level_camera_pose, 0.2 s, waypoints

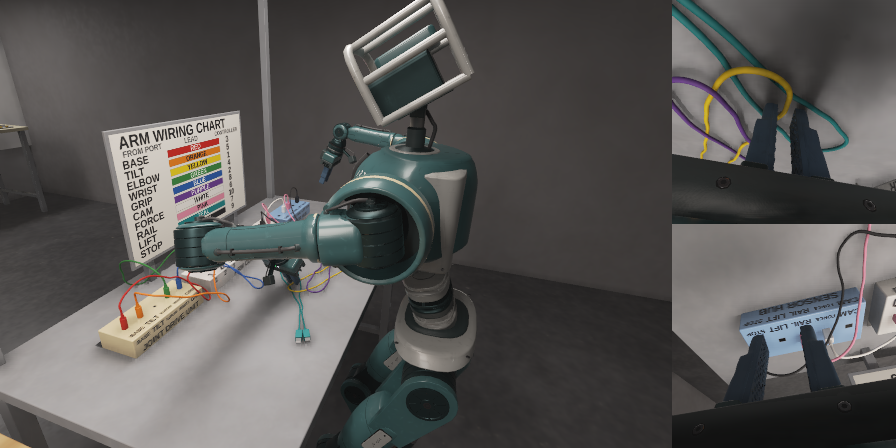R -37 405 1427, -33 94 11, -33 0 -94, 30. L -112 583 950, 24 87 44, -88 0 48, 13. Base. Camera 598, 1 39 92, 100 -3 0
R491601607467594511467500406030 L472646487524587544412500548013 B500500500

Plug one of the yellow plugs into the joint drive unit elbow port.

L472646487524587544412500548000
